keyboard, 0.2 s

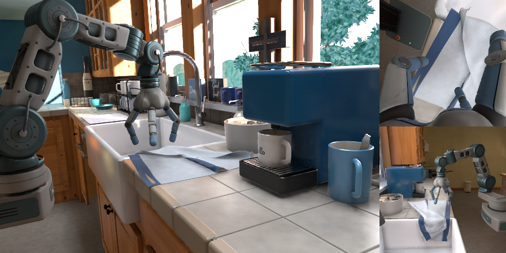R -123 200 965, 0 100 0, 99 0 11, 95, tips 0 -57 157, 123 0 138, 0 57 157, -124 0 138. Camera 285, -1 17 99, 100 5 0

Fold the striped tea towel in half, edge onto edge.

> d29 f6 s42 q4
